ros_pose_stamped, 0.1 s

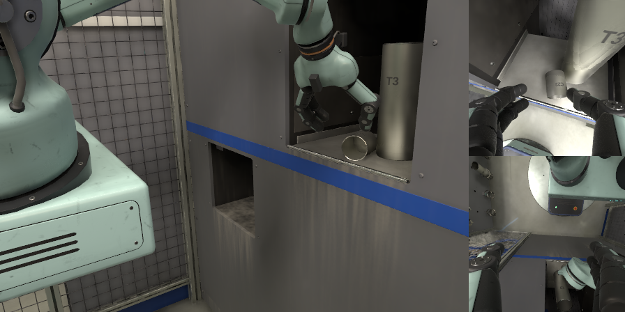R 360 -250 755, 0 0 -100, 0 100 0, 152, tips 0 -92 177, 15 90 178, -15 90 178. L 643 -77 417, 57 20 -80, 33 -94 -1, 72, tips 0 48 177, 15 -46 178, -15 -46 178. Camera 92 -584 559, 48 83 -28, 86 -51 -5
right_pose: {position: {x: 0.3601, y: -0.2504, z: 0.7551}, orientation: {x: 0.000, y: 1.000, z: 0.000, w: 0.000}}
right_gripper: {position: 0.1523}
right_thumb: {thumb_x: 0.0000, thumb_y: -0.0918, thumb_z: 0.1767}
right_index: {index_x: 0.0152, index_y: 0.0902, index_z: 0.1782}
right_middle: {middle_x: -0.0152, middle_y: 0.0902, middle_z: 0.1782}
left_pose: {position: {x: 0.6425, y: -0.0766, z: 0.4174}, orientation: {x: -0.935, y: -0.157, z: -0.313, w: 0.055}}
left_gripper: {position: 0.0717}
left_thumb: {thumb_x: 0.0000, thumb_y: 0.0479, thumb_z: 0.1766}
left_index: {index_x: 0.0152, index_y: -0.0462, index_z: 0.1781}
left_middle: {middle_x: -0.0152, middle_y: -0.0464, middle_z: 0.1777}

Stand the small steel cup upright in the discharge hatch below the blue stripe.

right_pose: {position: {x: 0.3601, y: -0.2502, z: 0.7551}, orientation: {x: 0.000, y: 1.000, z: 0.000, w: 0.000}}
right_thumb: {thumb_x: 0.0000, thumb_y: -0.0917, thumb_z: 0.1767}
right_index: {index_x: 0.0152, index_y: 0.0901, index_z: 0.1782}
right_middle: {middle_x: -0.0152, middle_y: 0.0901, middle_z: 0.1782}
left_pose: {position: {x: 0.6518, y: -0.0941, z: 0.4196}, orientation: {x: -0.947, y: -0.168, z: -0.269, w: 0.046}}
left_gripper: {position: 0.0723}
left_thumb: {thumb_x: 0.0000, thumb_y: 0.0477, thumb_z: 0.1766}
left_index: {index_x: 0.0152, index_y: -0.0461, index_z: 0.1781}
left_middle: {middle_x: -0.0152, middle_y: -0.0463, middle_z: 0.1778}
